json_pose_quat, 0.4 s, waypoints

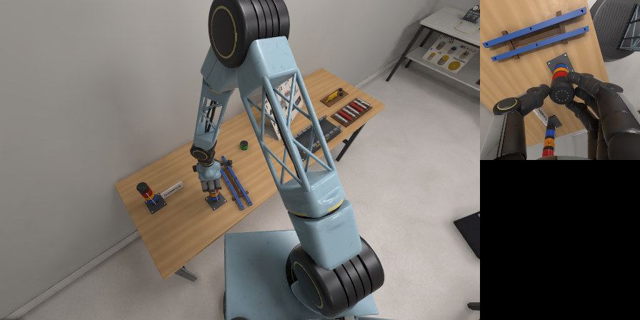R 497 305 989, 0 0 -100, -99 -10 0, 46, tips 0 -31 176, 30 20 178, 0 38 178, -30 22 178. Base. Camera 10 200 1894, 56 -3 -83, -6 -100 0
{"arm": {"position": [0.497, 0.305, 0.989], "rotation": [0.001, 0.743, -0.670, 0.000], "gripper": 0.046, "thumb": [0.000, -0.031, 0.176], "index": [0.030, 0.020, 0.178], "middle": [0.000, 0.038, 0.178], "ring": [-0.030, 0.022, 0.178]}, "base": [0.000, 0.000, 0.000]}

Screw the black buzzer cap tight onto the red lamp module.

{"arm": {"position": [0.497, 0.304, 0.989], "rotation": [0.002, 0.741, -0.671, 0.000], "gripper": 0.028, "thumb": [0.000, -0.010, 0.170], "index": [0.030, 0.017, 0.176], "middle": [0.000, 0.027, 0.176], "ring": [-0.030, 0.017, 0.175]}}
